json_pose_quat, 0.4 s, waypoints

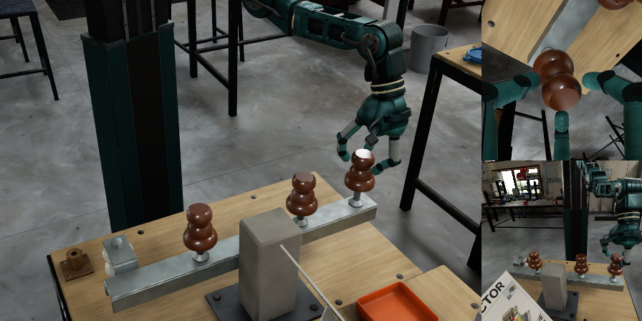R 633 -9 251, -25 5 -97, -94 21 25, 55, tips 0 -36 152, 31 18 152, -31 18 153. Base. Camera 1074 -874 878, -55 62 -56, 74 67 1
{"arm": {"position": [0.633, -0.009, 0.251], "rotation": [0.082, 0.620, -0.774, -0.099], "gripper": 0.055, "thumb": [0.000, -0.036, 0.152], "index": [0.031, 0.018, 0.152], "middle": [-0.031, 0.018, 0.153]}, "base": [0.000, 0.000, 0.000]}

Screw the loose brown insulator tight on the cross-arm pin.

{"arm": {"position": [0.633, -0.009, 0.252], "rotation": [0.086, 0.633, -0.763, -0.101], "gripper": 0.051, "thumb": [0.000, -0.033, 0.152], "index": [0.029, 0.017, 0.152], "middle": [-0.028, 0.016, 0.153]}}
